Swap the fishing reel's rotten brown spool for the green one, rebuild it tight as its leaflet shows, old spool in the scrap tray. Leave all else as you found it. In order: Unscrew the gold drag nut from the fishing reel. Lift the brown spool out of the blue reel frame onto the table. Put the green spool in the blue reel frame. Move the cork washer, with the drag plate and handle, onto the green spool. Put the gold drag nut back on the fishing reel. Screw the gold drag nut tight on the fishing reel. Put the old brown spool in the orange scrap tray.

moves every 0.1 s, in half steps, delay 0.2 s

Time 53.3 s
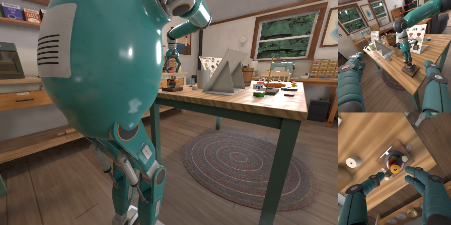C517 R506502519500600500400500496044t500469646i512530646m488530646e542439453 L442449521595525518509534406126t500575645i512426647m488426647e349491482

R500520498500558500500
R500538498500520500500
R500544498
R502536500
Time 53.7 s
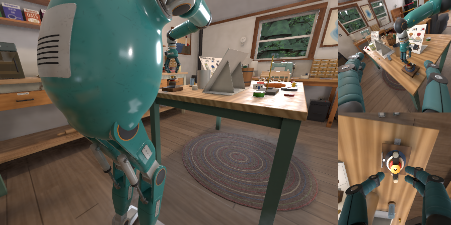C517 R506504518501600500417501556044t500469646i512530646m488530646e542439453 L442449521595525518509534406126t500575645i512426647m488426647e349491482

R500520500
hold
R500500500
Rt500505500i500496500m500496500
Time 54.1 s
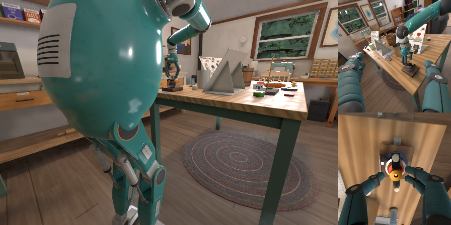C517 R506511518500600500418501557044t500469646i512530646m488530646e542443453 L442449521595525518509534406126t500575645i512426647m488426647e349491482

Rt500506500i500495500m500495500
hold
Rt500506500i500495500m500495500
Rt500506500i500495500m500495500
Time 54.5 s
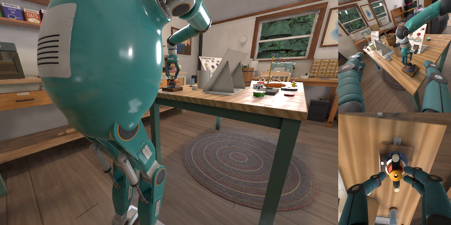C517 R506511518501600500418501557036t500473646i512527646m488527646e542443453 L442449521595525518509534406126t500575645i512426647m488426647e349491482

Rt500506500i500495500m500495500
Rt500506500i500495500m500495500
Rt500506500i500495500m500495500
Rt500506500i500495500m500495500
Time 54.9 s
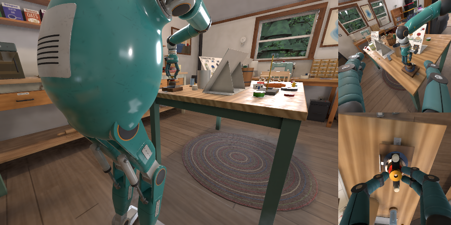C517 R506511518501600500418501557024t500480646i512522646m488521646e542443453 L442449521595525518509534406126t500575645i512426647m488426647e349491482

Rt500500499i500499500m500495500
Rt500504498i500498499m500499499
Rt500509496i500494498m500496498
Rt500514495i500491497m500493497
Rt500511496i500493498m500494498
Rm500494498
